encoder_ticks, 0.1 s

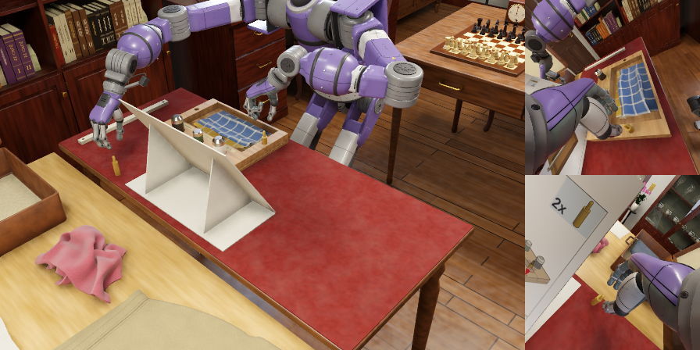R joints 119 27 -90 54 -103 53 -160, 737 -167 116, 0 0 -100, 98 19 0, 32, tips 15 23 124, 24 71 126, 6 70 125, -10 41 66. L joints 108 62 -77 137 84 -59 6, 376 86 132, 0 0 -100, -36 93 0, 28, tips 15 -25 124, 23 -68 125, 7 -68 125, -10 -40 66. Torso joints 369. Base. Camera 1341 1095 935, -55 -59 -59, -70 71 -5
3400,2353,1023,2662,877,2653,233,32,15,23,124,24,71,126,6,70,125,-10,41,66,3281,2758,1171,3607,3003,1381,2114,28,15,-25,124,23,-68,125,7,-68,125,-10,-40,66,369,0,0,2048

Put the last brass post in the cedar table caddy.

3381,2321,1032,2595,891,2628,186,33,15,23,124,24,71,125,6,71,125,-10,41,66,3280,2758,1171,3607,3003,1381,2113,27,15,-25,124,24,-68,125,7,-68,125,-10,-41,65,369,0,0,2048
